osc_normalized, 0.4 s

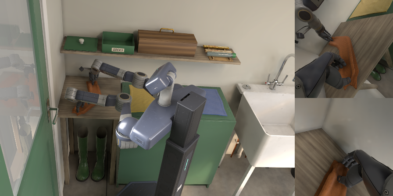R 765 -201 856, 1 -2 -100, 82 -57 2, 39, tips 15 19 124, 21 75 126, 4 71 126, -13 73 122, -28 74 110. L 596 70 856, 13 0 -99, -38 92 -5, 39, tips 15 -20 125, 21 -74 126, 4 -74 125, -13 -74 122, -28 -76 110. Base. Camera -534 1057 2098, 43 -67 -60, -79 -61 12

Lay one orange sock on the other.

[-0.060, -0.001, 0.149, -0.178, -0.268, 0.042, 0.08, -0.001, 0.008, -0.002, 0.000, 0.000, 0.000, -0.005, 0.019, -0.002, 0.004, 0.021, -0.004, 0.005, 0.023, -0.002, -0.012, 0.029, 0.029, -0.014, 0.003, -0.056, 0.08, 0.000, 0.000, 0.000, 0.000, 0.000, 0.000, 0.000, 0.000, 0.000, 0.000, -0.007, -0.006, 0.007, -0.003, 0.000, 0.000, 0.000, 0.000]
